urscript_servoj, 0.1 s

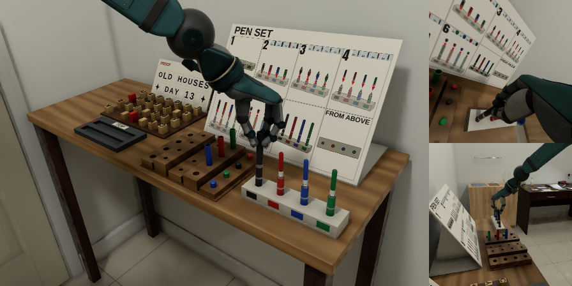R joints 19 36 95 12 -7, 664 -193 926, -2 -7 -100, 97 -23 -1, 3, tips 15 38 124, 23 56 126, 6 56 125. Torso joints 605. Camera 322 -692 1257, 39 78 -48, 88 -48 -7
servoj([0.3268, 0.6333, 1.6531, 0.2139, -0.1223])
rq_move(247)
set_thumb([0.015, 0.038, 0.124])
set_index([0.023, 0.056, 0.126])
set_middle([0.006, 0.056, 0.125])
set_torso([0.605])

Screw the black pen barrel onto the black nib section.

servoj([0.3303, 0.7343, 1.4424, 0.4585, -0.0977])
rq_move(255)
set_thumb([0.019, 0.059, 0.116])
set_index([0.021, 0.044, 0.121])
set_middle([0.006, 0.050, 0.122])
